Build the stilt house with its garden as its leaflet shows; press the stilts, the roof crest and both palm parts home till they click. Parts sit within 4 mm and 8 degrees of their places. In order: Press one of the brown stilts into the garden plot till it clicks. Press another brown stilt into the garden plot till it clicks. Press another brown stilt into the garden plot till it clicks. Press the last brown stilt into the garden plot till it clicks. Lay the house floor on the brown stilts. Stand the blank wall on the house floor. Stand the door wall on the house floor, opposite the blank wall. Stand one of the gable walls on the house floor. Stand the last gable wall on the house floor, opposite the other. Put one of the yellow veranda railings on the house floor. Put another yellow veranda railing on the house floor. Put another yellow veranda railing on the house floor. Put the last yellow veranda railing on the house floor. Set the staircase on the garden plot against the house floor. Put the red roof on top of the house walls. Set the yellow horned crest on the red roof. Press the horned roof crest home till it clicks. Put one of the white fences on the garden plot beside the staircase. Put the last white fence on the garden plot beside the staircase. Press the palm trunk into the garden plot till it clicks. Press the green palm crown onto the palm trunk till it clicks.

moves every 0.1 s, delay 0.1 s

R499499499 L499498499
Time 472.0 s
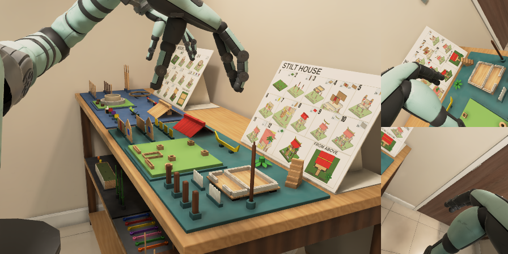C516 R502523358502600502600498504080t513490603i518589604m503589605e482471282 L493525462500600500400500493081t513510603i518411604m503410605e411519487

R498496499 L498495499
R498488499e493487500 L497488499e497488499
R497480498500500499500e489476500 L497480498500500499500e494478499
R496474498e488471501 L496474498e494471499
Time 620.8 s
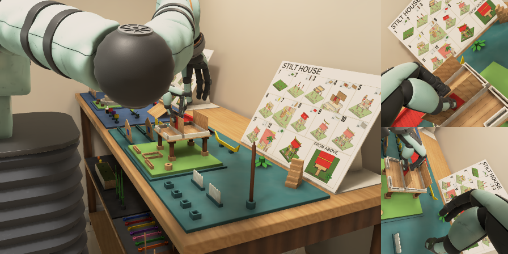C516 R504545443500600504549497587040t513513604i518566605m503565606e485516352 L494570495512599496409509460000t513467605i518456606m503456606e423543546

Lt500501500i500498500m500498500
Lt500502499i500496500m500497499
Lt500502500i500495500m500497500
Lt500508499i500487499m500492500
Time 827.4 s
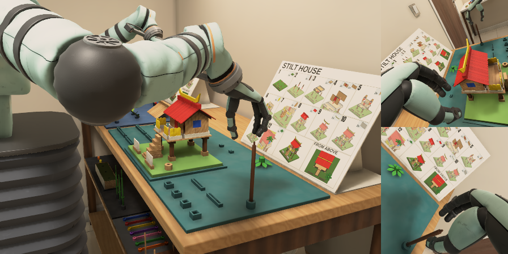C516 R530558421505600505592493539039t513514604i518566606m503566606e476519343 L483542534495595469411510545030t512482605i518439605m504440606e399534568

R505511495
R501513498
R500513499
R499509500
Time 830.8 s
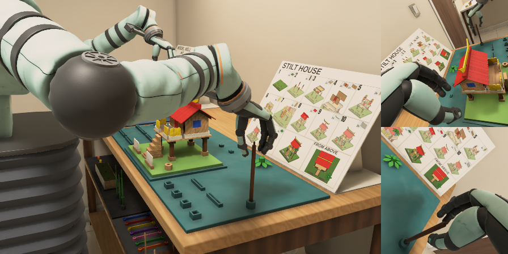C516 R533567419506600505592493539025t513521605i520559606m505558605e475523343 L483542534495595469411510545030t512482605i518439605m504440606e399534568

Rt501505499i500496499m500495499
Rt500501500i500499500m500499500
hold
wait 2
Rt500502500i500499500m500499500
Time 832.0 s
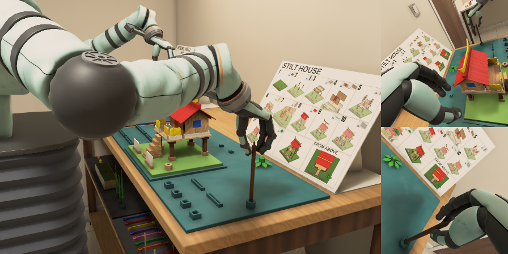C516 R533567419506600505592493539012t513528603i520553604m505553604e475523343 L483542534495595469411510545030t512482605i518439605m504440606e399534568

Rt500499501i500498501m500499501
Rt500501500i501500500
Rt500499501i500500501
Rt500503500i500496500m500495500
Rt500504500
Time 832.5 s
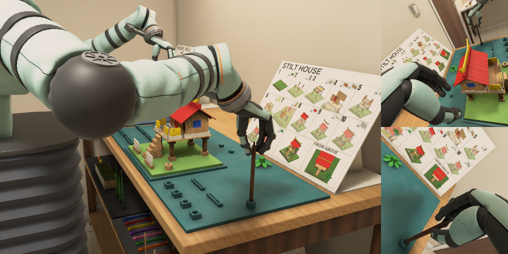C516 R533567419506600505592493539012t513528604i520553605m505552605e475523343 L483542534495595469411510545030t512482605i518439605m504440606e399534568

Rt500505500i500494500m500495500
Rt500504500i500495500m500495500
Rt500504500i500495500m500495500
Rt500501499i500498499m500499499
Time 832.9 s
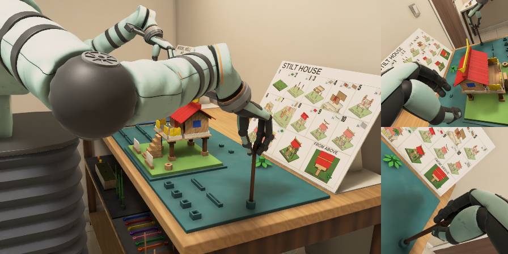C516 R533567419506600505592493539001t513532605i520547606m505546606e475523343 L483542534495595469411510545030t512482605i518439605m504440606e399534568

Rt500505498i499497499m500499499
Rt501507497i499497498m500499498
Rt501507498m500498499
hold
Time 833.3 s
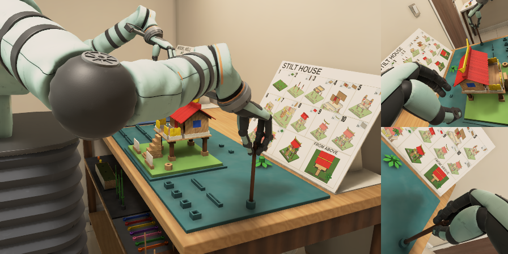C516 R533567419506600505592493539000t513533604i520546605m505545605e475523343 L483542534495595469411510545030t512482605i518439605m504440606e399534568

hold
R498498500i499496499m500497499
R498497500t501505499
R498495499
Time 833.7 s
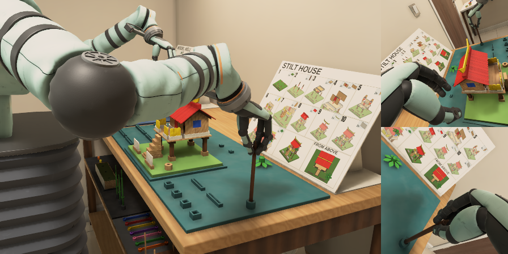C516 R533567419506600504592493539000t513533604i521546605m506545605e475523343 L483542534495595469411510545030t512482605i518439605m504440606e399534568

R498493499
R498492500
R499491500
R499490500
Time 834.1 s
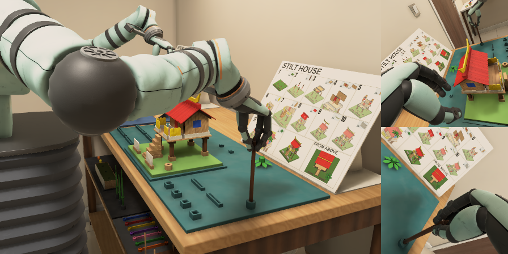C516 R533564419506600504592493539000t513533604i520546605m506545605e475522343 L483542534495595469411510545030t512482605i518439605m504440606e399534568

R499489500
R499488500
R499489499
R499491499
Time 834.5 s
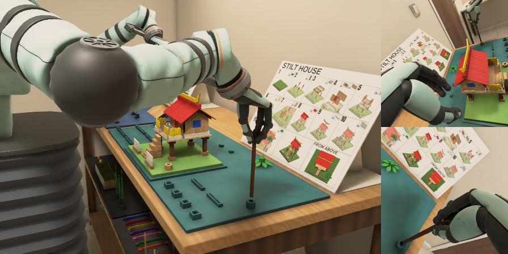C516 R533560419506600504592493539000t513533604i520546605m506545605e476519343 L483542534495595469411510545030t512482605i518439605m504440606e399534568

R499492500
hold
hold
hold
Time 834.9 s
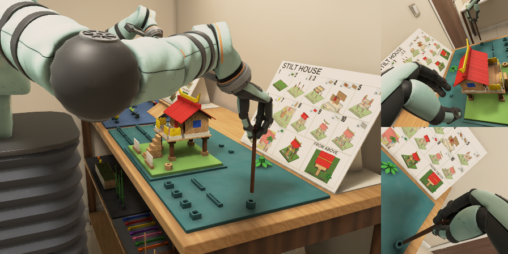C516 R533558419506600504592493539000t513533604i520546605m506545605e476518343 L483542534495595469411510545030t512482605i518439605m504440606e399534568

R495498504
R491498508
R487497512
R484497515
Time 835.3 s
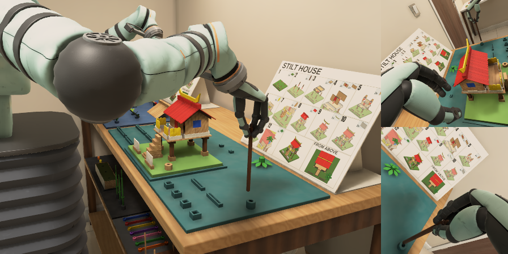C516 R530558421506600505592493539000t513533604i520546605m506545605e476518343 L483542534495595469411510545030t512482605i518439605m504440606e399534568

R482498517
R480497519
R480497519
R481497518
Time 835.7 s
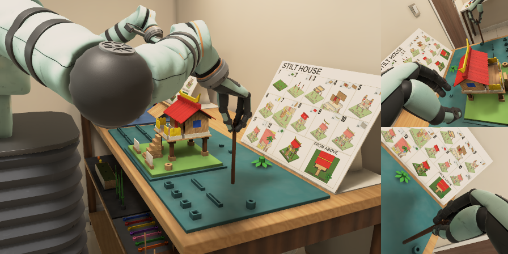C516 R523557429506600504592493539000t513533604i521546605m506544605e479521347 L483542534495595469411510545030t512482605i518439605m504440606e399534568

R481498518
R480498518
R480497518
R480497518
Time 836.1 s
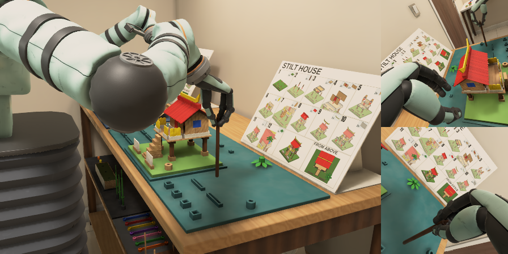C516 R513557438506600504592493539000t513533604i521546605m506544605e484525355 L483542534495595469411510545030t512482605i518439605m504440606e399534568

R480497519501499500500
R480498518t502506498m500499500
R480499518
R480499518
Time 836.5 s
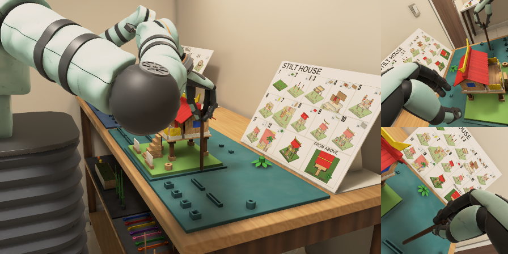C516 R506556446506600505592492539000t513534604i521546605m506545605e486527361 L483542534495595469411510545030t512482605i518439605m504440606e399534568

R479499517500500501500t501506498i498495499m499497499
R479499516
R479499516m500498499
R479499516t500505499m500498499
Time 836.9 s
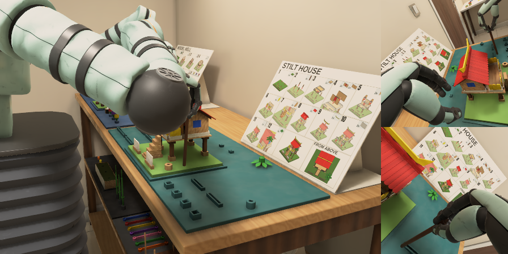C516 R497557454505600505592493539000t513534604i520546606m505544605e490531371 L483542534495595469411510545030t512482605i518439605m504440606e399534568

R480499515t500504499i500496499
R482499513
R485500510
R488500508501500500500
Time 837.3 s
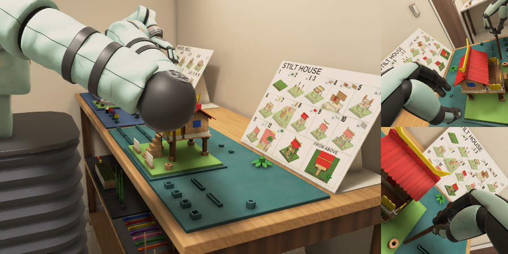C516 R489557461506600505592493539000t513534604i521544606m505543605e492533383 L483542534495595469411510545030t512482605i518439605m504440606e399534568

R492502505t500505498i499496498m500498499
R496504501
hold
R499500499
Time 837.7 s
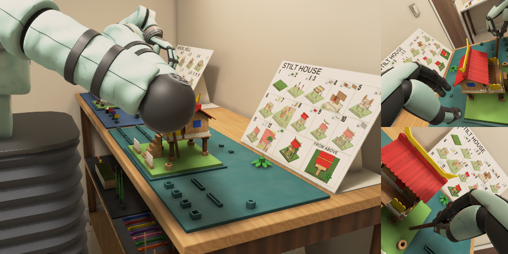C516 R487559462506600506592493539000t513538603i520541604m505542604e492534384 L483542534495595469411510545030t512482605i518439605m504440606e399534568

hold
hold
hold
Rt500503500
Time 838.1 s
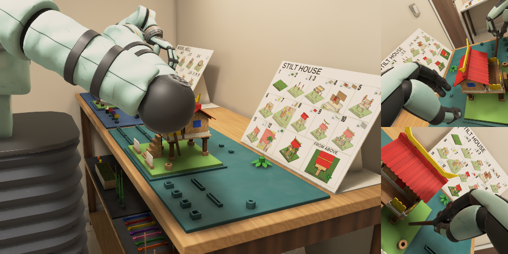C516 R487559462505600506592493539000t513538603i520541604m505542604e492534385 L483542534495595469411510545030t512482605i518439605m504440606e399534568

Rm500498500
R499498498t500503499
Rm500498499
Ri499498500
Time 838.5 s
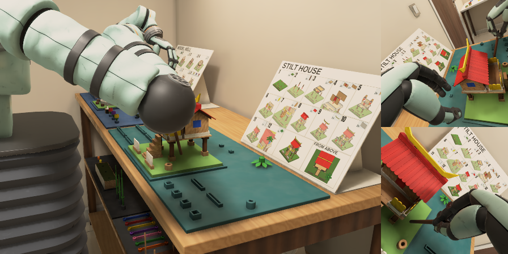C516 R487559462505600506592493539000t513538603i520542604m505542605e492534384 L483542534495595469411510545030t512482605i518439605m504440606e399534568

R500499499m500498499
Rt500503499
R499499499499500500500
R498499499
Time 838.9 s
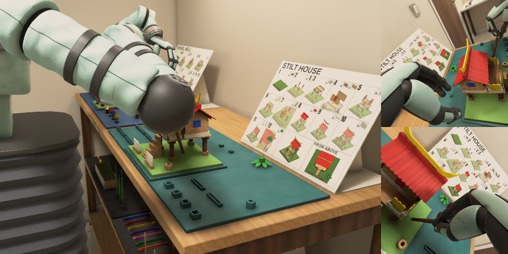C516 R487559462505600505592493539000t513538603i520541605m505541605e492534384 L483542534495595469411510545030t512482605i518439605m504440606e399534568

R498498499498500502500
R498498499496500503500
R498498500495500504500e504496508
R498498500494500505500
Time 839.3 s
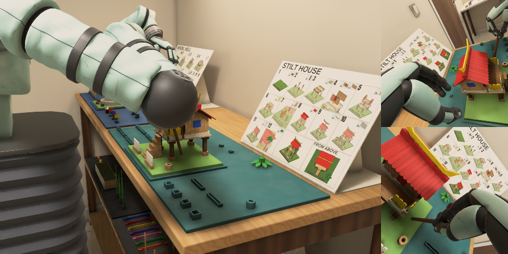C516 R486559462501600500592499539000t513538603i520541605m505541605e493533387 L483542534495595469411510545030t512482605i518439605m504440606e399534568

R499499500494500505500
R499499500494500505500
R498498500493500505500
R498498500493500505500
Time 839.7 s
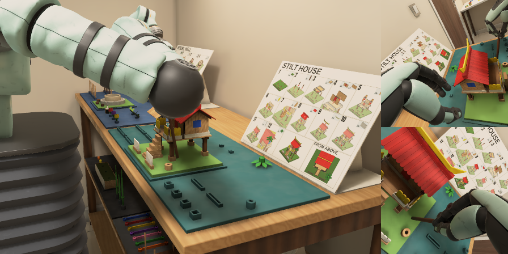C516 R486559462494599490592510539000t513538603i520541605m505541605e496528390 L483542534495595469411510545030t512482605i518439605m504440606e399534568

R499498500494500505500e506486507
R499498500495500505500e506485505
R499498499497500504500
R499499499498500502500
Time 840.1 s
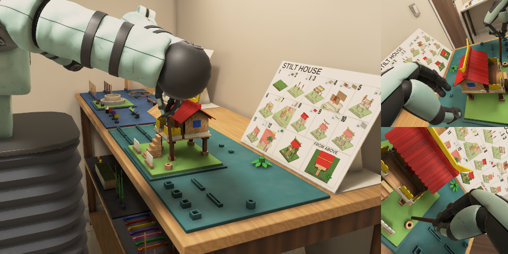C516 R485558462487598483591518538000t513538603i520541605m505541605e498522393 L483542534495595469411510545030t512482605i518439605m504440606e399534568

R499499499498500501500
hold
hold
hold
R499499498500500501500
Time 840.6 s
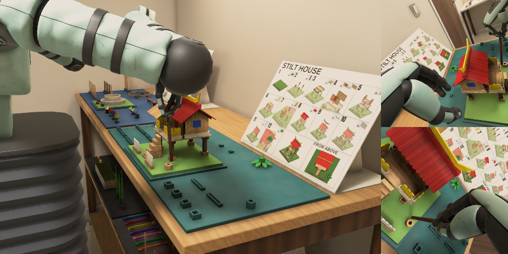C516 R485558462486597481590521537000t513538603i520541605m505541605e499521393 L483542534495595469411510545030t512482605i518439605m504440606e399534568

R500500498498500502500
R500500498497500503500
R500499499497500504500
R500499499497500503500
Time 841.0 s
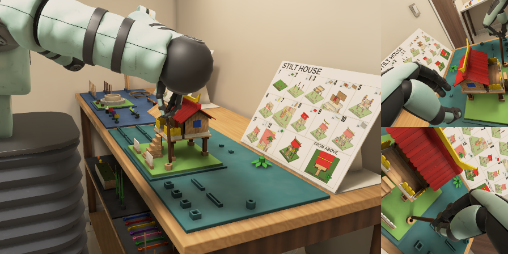C516 R485559461481596477589526536000t513538603i520541605m505541605e499520394 L483542534495595469411510545030t512482605i518439605m504440606e399534568

R500499499497500502500
hold
hold
hold
R500499498
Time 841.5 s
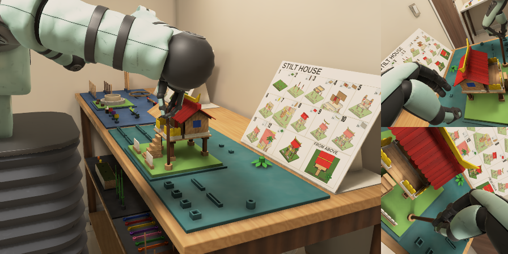C516 R485559461479594475589529536000t513538603i520541605m505541605e499519395 L483542534495595469411510545030t512482605i518439605m504440606e399534568

R500499498499500500500
R500500499
hold
R499500499
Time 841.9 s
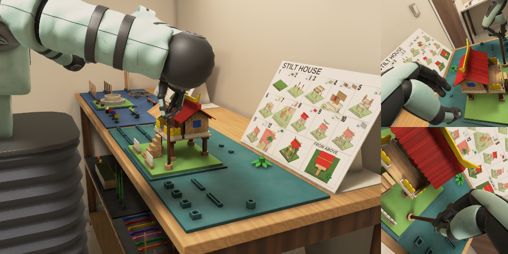C516 R486559461479594474589530535000t513538603i520541605m505541605e499519395 L483542534495595469411510545030t512482605i518439605m504440606e399534568

R499501499
R499501499
R499501499
R499501499
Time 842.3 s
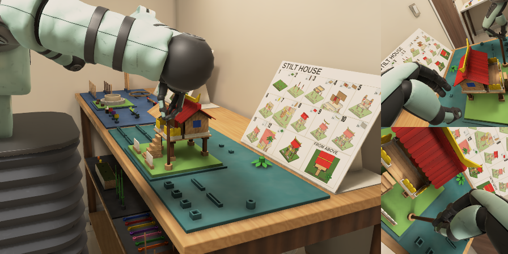C516 R486560461479594474589530535000t513538603i520541605m505541605e499519395 L483542534495595469411510545030t512482605i518439605m504440606e399534568

hold
hold
R499499499
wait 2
R499500500
R499501500499500500500
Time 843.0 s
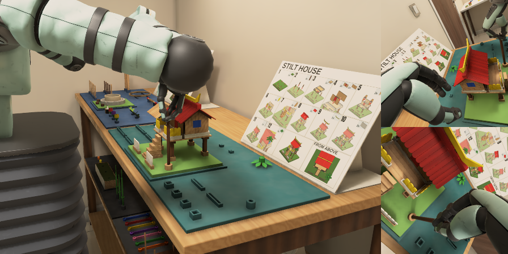C516 R486561461479594474589529535000t513538603i520541605m505541605e499520395 L483542534495595469411510545030t512482605i518439605m504440606e399534568

R499501499
R500500499
R500500499
R499500499
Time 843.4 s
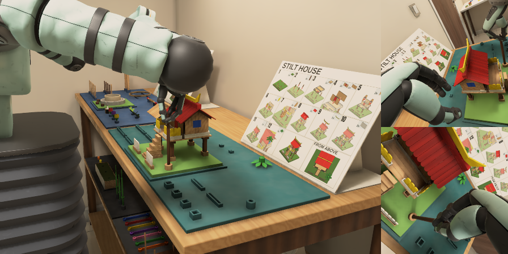C516 R486562461479594473589530535000t513538603i520541605m505541605e499520395 L483542534495595469411510545030t512482605i518439605m504440606e399534568

R499500499
R499500499
hold
hold
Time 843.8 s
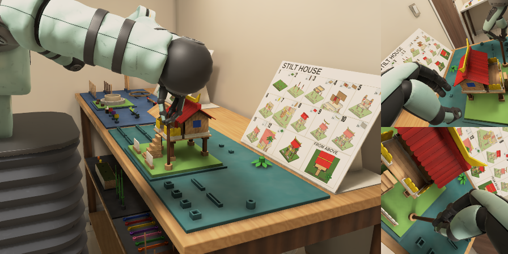C516 R486562461479594473589530535000t513538603i520541605m505541605e499521395 L483542534495595469411510545030t512482605i518439605m504440606e399534568

R497498498
R495497497t500501500i500501500m500501500
R496497497t500496500i500505500m500504500
R497498498t500493501i501507501m500507501
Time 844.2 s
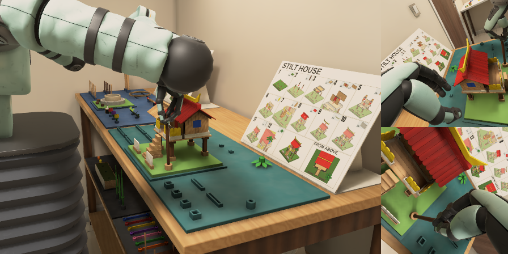C516 R484562460479594473589530535000t513537603i520542605m505543605e499520395 L483542534495595469411510545030t512482605i518439605m504440606e399534568

Rt500493501i501507500
Rt500495501i500505500m500504500
Ri500504500
Rm501502500
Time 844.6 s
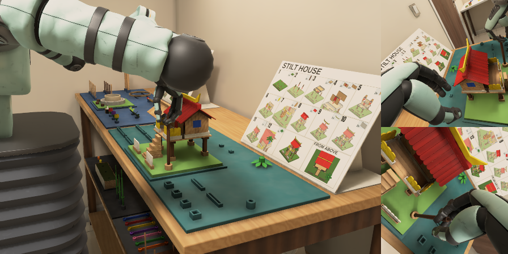C516 R484562460479594473589530535006t513531604i520549605m505549605e499520395 L483542534495595469411510545030t512482605i518439605m504440606e399534568

Rm501501500
hold
Rm500499500
Ri499500501
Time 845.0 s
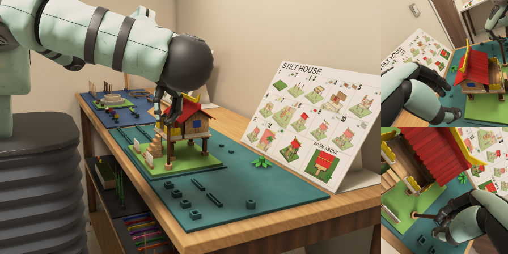C516 R484562460479594473589530535007t513530605i520550605m506550605e499520395 L483542534495595469411510545030t512482605i518439605m504440606e399534568

R499498499
R499496499m500499500
R499495499m500498500
R499494499
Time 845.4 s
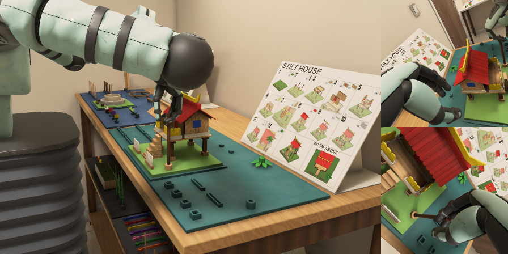C516 R484561460479594473589530535006t513530605i520549606m505550606e499519395 L483542534495595469411510545030t512482605i518439605m504440606e399534568

R499495499i500499500
Rm501498499
hold
hold
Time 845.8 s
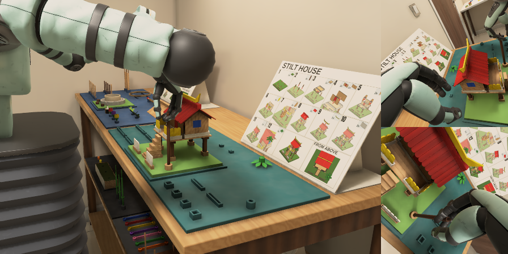C516 R484560460479594473589530535005t513530605i520548606m506549605e500518395 L483542534495595469411510545030t512482605i518439605m504440606e399534568

hold
hold
R500500499i500501499
R500502499m500499499
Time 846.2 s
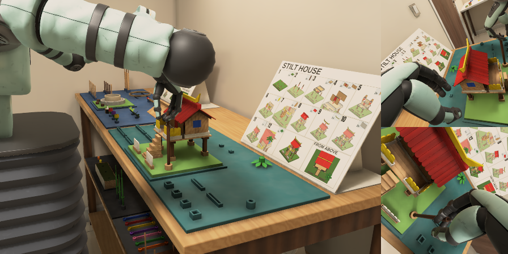C516 R484560460479594473589530535005t513530605i520548606m506549605e500518395 L483542534495595469411510545030t512482605i518439605m504440606e399534568

R499504498
R499504498t500497500i499505500m500502500
R499502499m500503500
Rt500497500i499506501m500503500
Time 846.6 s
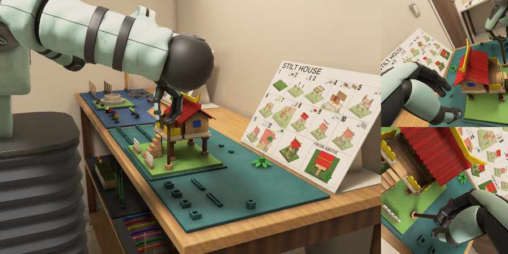C516 R484562460479594473589530535008t513529605i520549604m506550605e499520395 L483542534495595469411510545030t512482605i518439605m504440606e399534568

R499500499t500495500i499509501m500505500
Rm500506500
Ri500509501
Rt500497500i500510501m500506500
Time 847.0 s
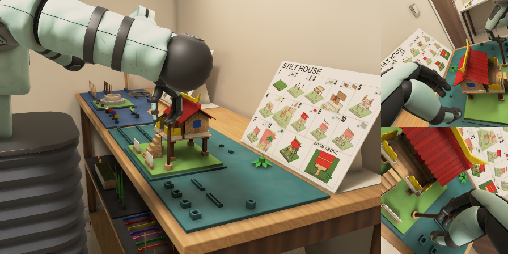C516 R483562460479594473589530535017t512524605i519553604m505555604e499520395 L483542534495595469411510545030t512482605i518439605m504440606e399534568

Rt500496500i500513502m500507501
Ri500513502m501507501
Ri500513502
Rt500497500i500514501m501505500
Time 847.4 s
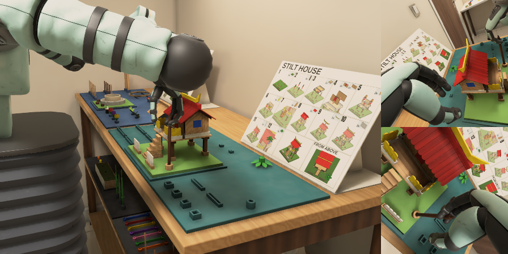C516 R483562460479594473589530535026t512520605i520558605m505561605e499520395 L483542534495595469411510545030t512482605i518439605m504440606e399535568

Rt500496500i500515500m501507500
Ri499515500
Ri499514500m502505500
Rt501496500i498512499m502505500
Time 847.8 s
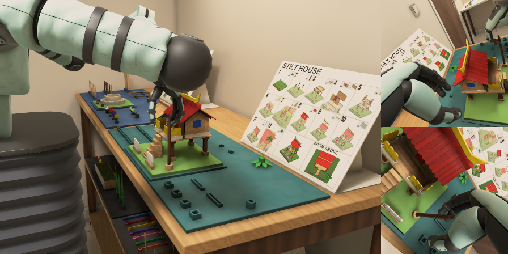C516 R484562460479594473589530535040t512517604i520572605m506567605e499520395 L483542534495595469411510545030t512482605i518439605m504440606e399535568

Rt501494500i500499500m500502500
Rt500494500i501495500
Rt500492500i501498500m499504500
Ri500501500
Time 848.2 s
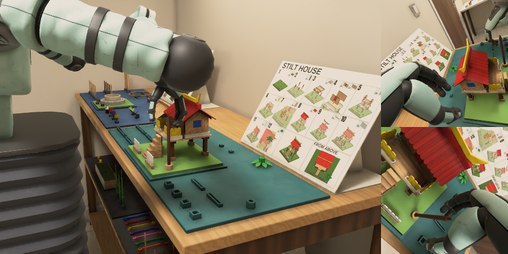C516 R484562460479594473589530535047t513510605i520571605m506570605e499520395 L483542534495595469411510545030t512482605i518439605m504440606e399534568

hold
hold
hold
hold
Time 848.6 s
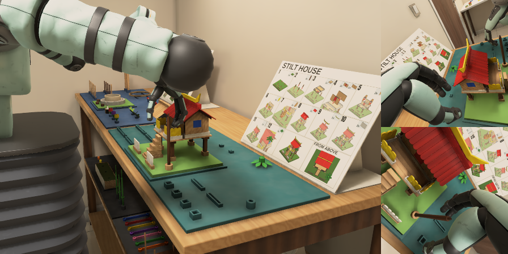C516 R484562460479594473589530535053t513507605i520573605m505573605e499520395 L483542534495595469411510545030t512482605i518439605m504440606e399534568

hold
R499496499e500502501
R499493499
R500490499502500498500
R500488499505500495500
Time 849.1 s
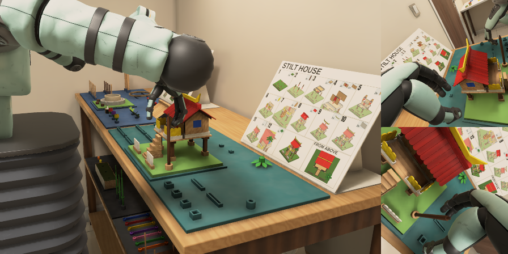C516 R484561460479594473589530535053t513506605i520573605m505573605e499520395 L483542534495595469411510545030t512482605i518439605m504440606e399535569

R500487499508500492500
R500487499509500490500
R501489499511500489500e497508491
R502490499512499488500
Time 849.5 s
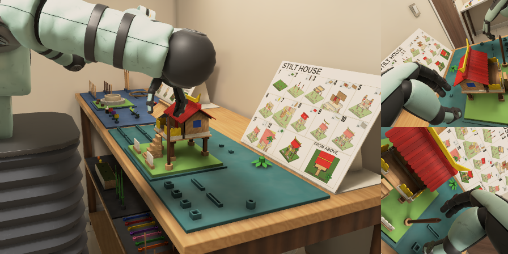C516 R485556461492599485592513538053t513506605i520573605m505573605e499519392 L483542534495595469411510545030t512482605i518439605m504440606e399535569

R502492499511499488500
R501493499510500489500
R501495499507500492500e495513493
R501496499505500494500
